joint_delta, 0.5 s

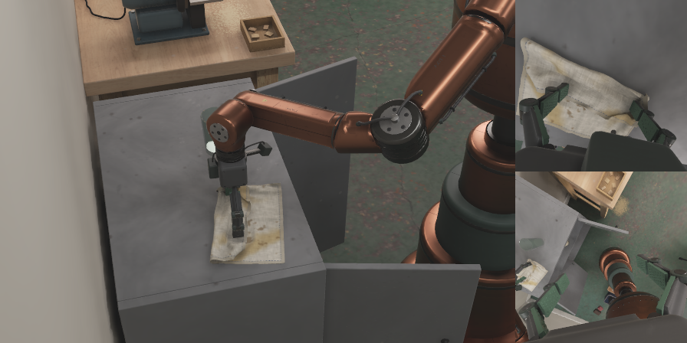R joints 102 25 -66 70 -80 102 -112, 501 94 1326, 0 0 -100, 0 -100 0, 138. L joints 9 61 -11 81 62 -84 40, 441 669 905, 0 1 -100, 65 -76 -1, 131. Torso joints 572. Camera -309 1710 2177, 41 -62 -67, -85 -53 -3

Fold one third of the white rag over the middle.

R500499500498500500499500 L499493504497491494549499
